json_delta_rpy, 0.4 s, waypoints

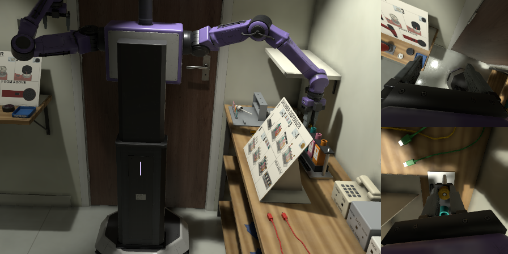R -110 -756 141, 0 0 -100, 23 -97 0, 25. L 257 449 451, 41 14 -90, 19 -98 -7, 94. Base. Camera -1715 -136 828, 91 -5 -41, -3 -100 5

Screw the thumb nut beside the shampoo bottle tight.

{"right": {"position": {"x": -1.2, "y": 0.5, "z": 0.9}, "rotation": {"roll": -0.3, "pitch": 0.4, "yaw": -40.9}, "grip": 0.00}, "left": {"position": {"x": 0.0, "y": 0.2, "z": -0.5}}, "base": {"forward": -0.1, "left": 0.0, "turn_left": 0.0}}
